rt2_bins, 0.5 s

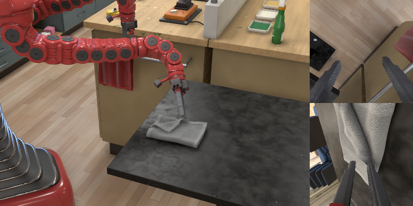R 644 -589 799, -17 -78 -60, 52 45 -73, 22. L 592 -106 891, 0 0 -100, 0 100 0, 80. Camera -1 -1878 1702, 33 80 -51, 93 -38 0

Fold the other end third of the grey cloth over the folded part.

0 130 150 165 157 99 132 116 128 128 128 128 128 128 0
